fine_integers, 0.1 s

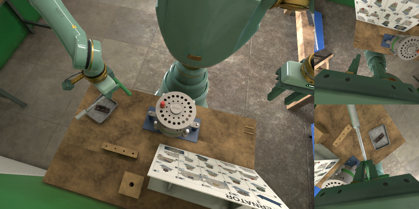R 438 -270 1013, 0 0 -100, -50 -86 0, 13. L 371 251 1133, 0 1 -100, 0 -100 -1, 36. Base. Camera 674 -21 1574, -40 -11 -91, -27 96 0
43752,-26952,101270,30317,-8211,-38,1330,37060,25055,113267,-31339,62,1,3605,0,0,0

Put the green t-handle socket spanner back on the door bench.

43769,-27012,101298,30327,-8213,-60,8,37076,24987,113280,-31327,60,4,3605,439,-2112,476
